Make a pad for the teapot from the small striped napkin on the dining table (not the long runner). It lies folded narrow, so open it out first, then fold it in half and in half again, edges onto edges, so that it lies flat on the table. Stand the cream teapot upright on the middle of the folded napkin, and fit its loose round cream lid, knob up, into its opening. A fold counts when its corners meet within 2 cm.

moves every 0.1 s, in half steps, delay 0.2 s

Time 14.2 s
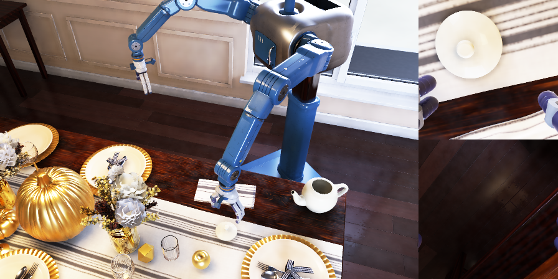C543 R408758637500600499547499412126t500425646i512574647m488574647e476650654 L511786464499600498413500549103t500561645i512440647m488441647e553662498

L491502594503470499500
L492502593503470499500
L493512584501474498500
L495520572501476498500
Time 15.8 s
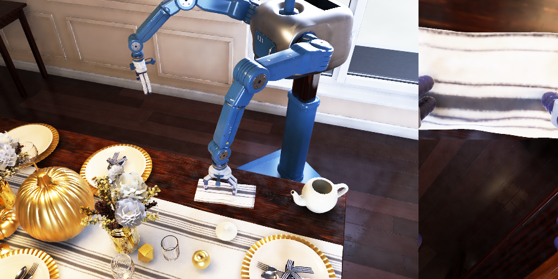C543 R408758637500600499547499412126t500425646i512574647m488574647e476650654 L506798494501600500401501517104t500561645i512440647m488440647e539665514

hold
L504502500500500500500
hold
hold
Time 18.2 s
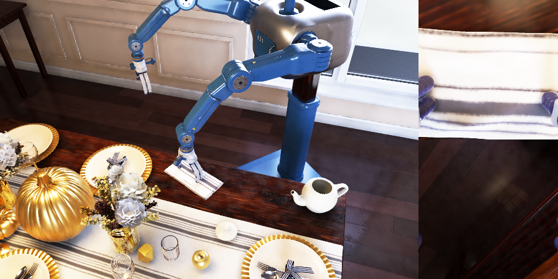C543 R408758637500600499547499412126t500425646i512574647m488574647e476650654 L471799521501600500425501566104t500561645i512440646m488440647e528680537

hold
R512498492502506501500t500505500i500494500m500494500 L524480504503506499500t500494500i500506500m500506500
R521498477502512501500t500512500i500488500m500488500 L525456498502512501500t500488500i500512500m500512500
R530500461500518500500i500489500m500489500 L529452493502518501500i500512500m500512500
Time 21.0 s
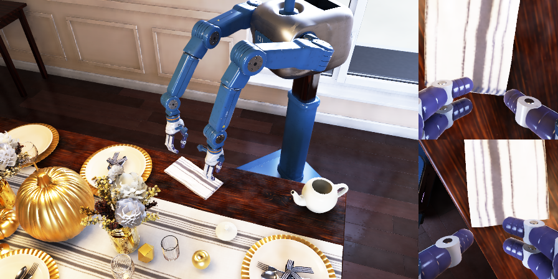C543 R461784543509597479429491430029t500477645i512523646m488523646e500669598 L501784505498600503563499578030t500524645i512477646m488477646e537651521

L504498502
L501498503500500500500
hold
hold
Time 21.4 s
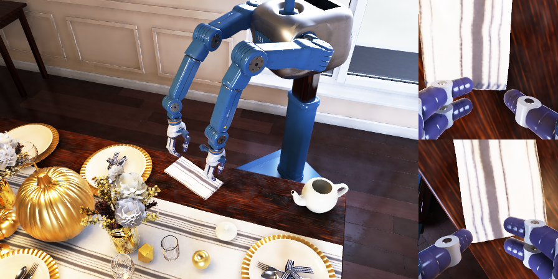C543 R461785541509597477428491432030t500476646i512523646m488523646e501670597 L502784505498600503565499576030t500524645i512477646m488477646e537651521

hold
hold
hold
R512494503 L505498504
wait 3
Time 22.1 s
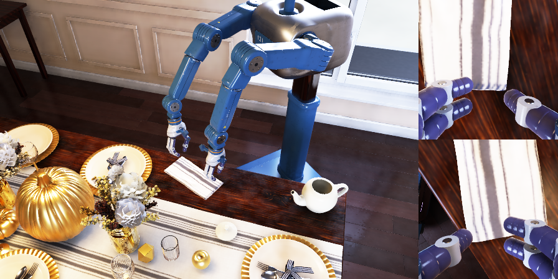C543 R462785541509597477428491432030t500476646i512523646m488523646e501670597 L502785505498600503565499576030t500524646i512477646m488477646e537651521

R509520504504506500500 L500526500497500501500
R512548507510514502500 L498554499493502501500
R513560510512514503500 L498560499493502501500
R514550508508510501500 L496550500493502501500
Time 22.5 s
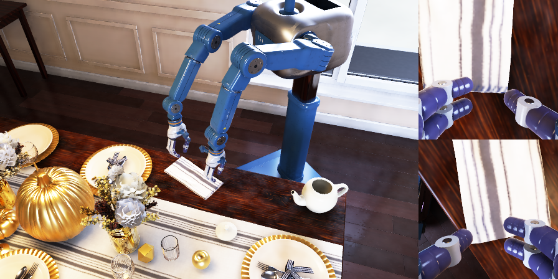C543 R462790541508598481424493435030t500476646i512523646m488523646e501675597 L502790505498600501566501575030t500524646i512477646m488477646e536657521

R517536512 L499538502
R520524515502502501500 L504524502
R521512518 L505510502
hold
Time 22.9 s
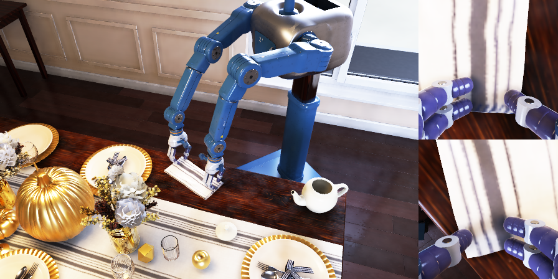C543 R461799541505599484421494439029t500476645i512523646m488523646e501686598 L501799504498600498567503575030t500524645i512477646m488477646e534664522

hold
R523508517 L503506499
Rt500499500 Lt500502501
hold
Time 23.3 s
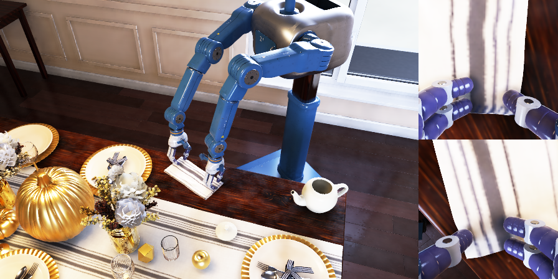C543 R461799541504599484421493439029t500476645i512523646m488523646e501686598 L501799505498600498566503575029t500523645i512477646m488477646e534665522

Rt500499501 Lt500502501
hold
R525504518 L503500499
R525502518t500499501 L503496499t500503502
hold
L504496502
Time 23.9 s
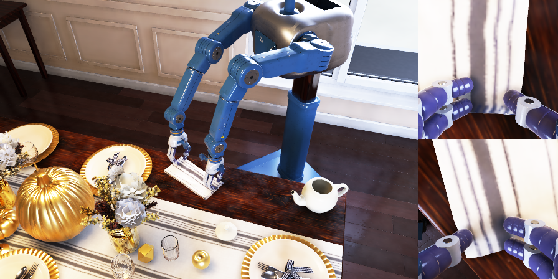C543 R460799541504599484421493439030t500476646i512523646m488523646e501686598 L501799504498600498566503575030t500524645i512477646m488477646e534664522

Rt500499500
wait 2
R524502519 Lt500500499
hold
Lt500499499
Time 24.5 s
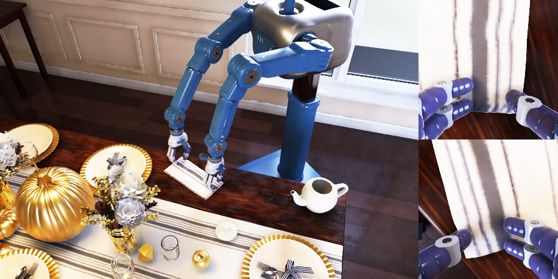C543 R460799540504599484421493439030t500476646i512523646m488523646e501685598 L501798504498600498566503575032t500526647i512477646m488477646e534664522

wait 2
Rt500505500i500496501m500496501 Lt500495500i500505500m500505500
Rt500506500
Ri500495500m500495500 Lt500495500m500505500
Rt500506500i500494500m500494500 Lt500495500i500505500m500505500
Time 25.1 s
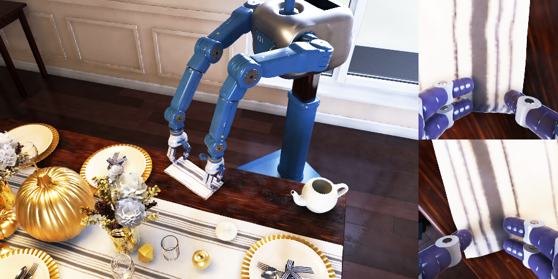C543 R460798540504599484421493439025t500478646i512521647m488521647e501685598 L501798504498600498566503575025t500522646i512480646m488480647e534664522

Rt500506500i500494500m500494500 Lt500495500i500505500m500505500
Rt500506500i500494500m500494500 Lt500495500m500505500
Rt500506500i500494500m500494500 Lt500495500i500505500m500505500
Rt500506500i500494500m500494500 Lt500495500i500505500m500505500
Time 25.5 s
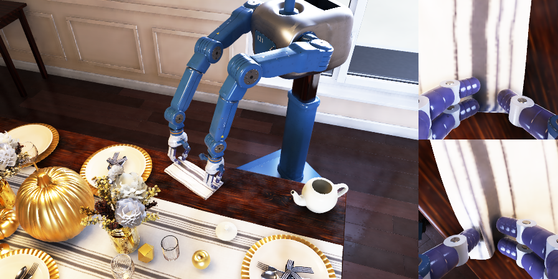C543 R460798540504599484421493439011t500486646i512514647m488514647e501685598 L501798504498600498566503575013t500515645i512486646m488486647e534664522

Rt500506500i500494500m500494500 Lt500495500i500505500m500505500
Rt500506499i500494499m500494499 Lt500495500i500505500m500505500
Rt500506499i500494499m500493499 Lt500495500i500505500m500505500
Rt500506500i500494500m500494500 Lt500495500i500505500m500505500
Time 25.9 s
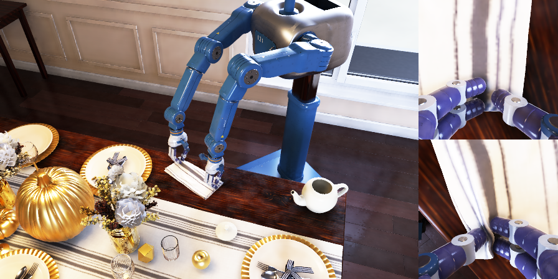C543 R460798540504599484421493439000t500492646i512507647m488508647e501685598 L501798504498600498566503575001t500510646i512491647m488491647e534664522

Rt500505500i500495500m500494500 Lt500498499i500502499m500502499
Rt500505499i500494499m500494499 Lt500494497i500505498m500505498
R526504520t500506497i500495498m500495498 Lt500490495i500508496m500508496
Rt500512495i500491496m500491496 Lt500488494i500509496m500510496
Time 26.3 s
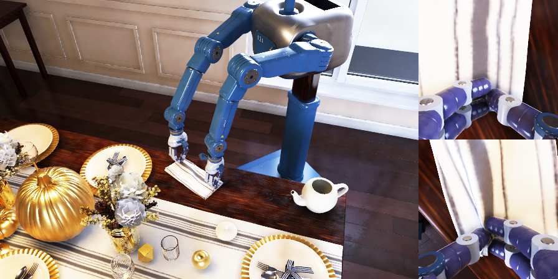C543 R460798540504599483421493439000t500493647i512505648m488506648e501685598 L501798504498600498566503575000t500505644i512495646m488495646e534664522

Rt500517492i500487494m500487494
Lt500493497i500506498m500506498
Rt500516492 Lt500499500i500501500m500501500
Lt500500501i500500501m500500501
Lt500499500m500501500
Li500501499
Li500502499
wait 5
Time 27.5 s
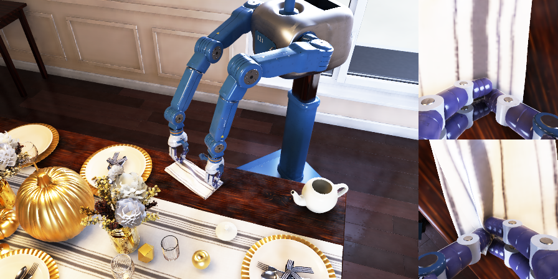C543 R460798540504599484421493439000t500494647i512505648m488506648e501685598 L501798504498600498566503575000t500505645i512496646m488496647e534664522

R524502519 L504496502
R523488517 L504482502
R521472516 L504468502
R521466516500498496500m500487494 L504462502
R523472517 L505468502
R522484514 L504480502
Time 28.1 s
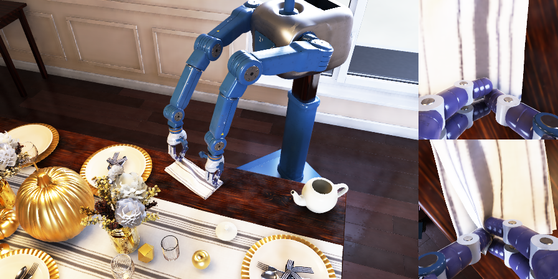C543 R460793540504598483421493439000t500494647i512505648m488506648e501679597 L501793504497600498566503575000t500505645i512496646m488496647e535659522

R522496514502500495500 L502492501
hold
hold
hold
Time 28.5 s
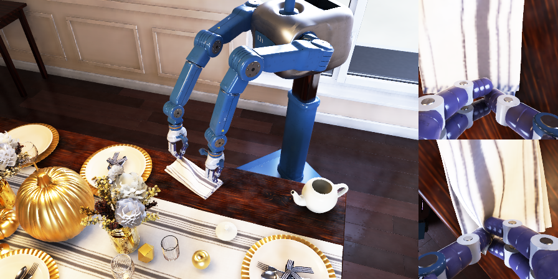C543 R460791540506598483421494439000t500494647i512505648m488506648e501677597 L501791504498600498566503575000t500505645i512496646m488496647e535657522

hold
hold
hold
hold
hold
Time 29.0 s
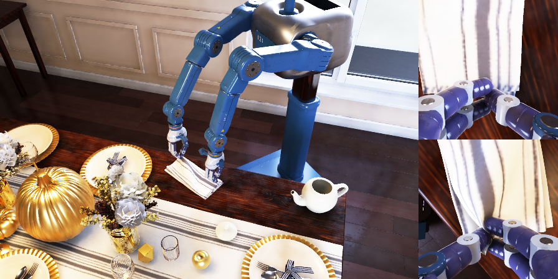C543 R461791540506598483421494439000t500494647i512505648m488506648e501677597 L501791504498600498566503575000t500505645i512496646m488496647e535657522

hold
hold
hold
hold
R517500512
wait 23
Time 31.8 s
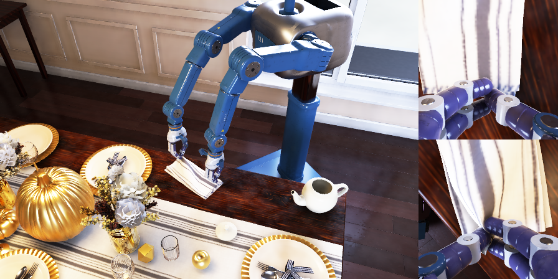C543 R460791540506598483421494439000t500494647i512505648m488506648e501677597 L501791504498600498566503575000t500505645i512496646m488496646e535657522

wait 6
Lt500500499i500500499m500500499
Lt500508500i500492500m500492500
Lt500516501i500485501m500485500
Lt500518501i500482501m500482501
hold
Li500493500
Lm500497500
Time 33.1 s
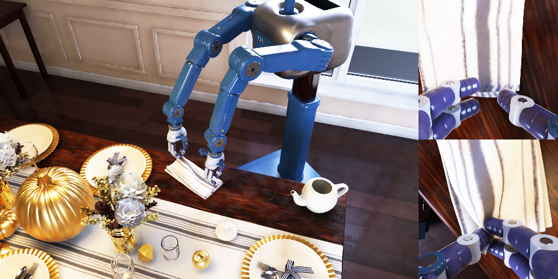C543 R460791540506598483421494439000t500494647i512505648m488506648e501677597 L501791504498600498566503575025t500522646i512480647m488480647e535657522

hold
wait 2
L497518512
L494536519501500498500
R519500513 L495536517
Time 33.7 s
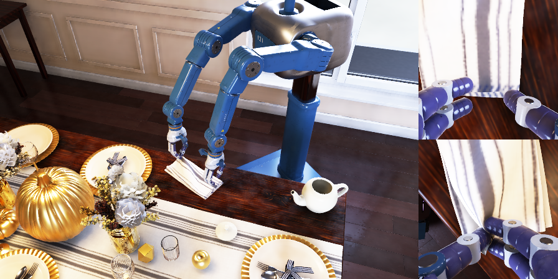C543 R460791540506598483421494439000t500494647i512505648m488506648e501677597 L501791504498600498566503575030t500524646i512477647m488477647e534659523

L498526510
hold
L505502502
hold
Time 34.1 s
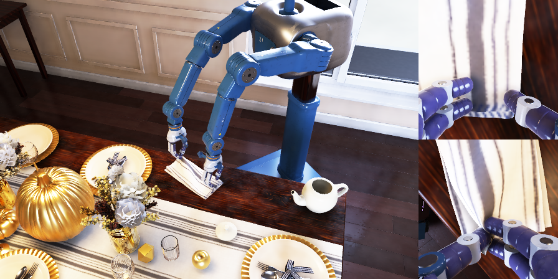C543 R460791540506598483421494439000t500494647i512505648m488506648e501677597 L499799507499600498566502575030t500524646i512477647m488477647e533665524

hold
hold
hold
Lt500495500i500505500m500506500
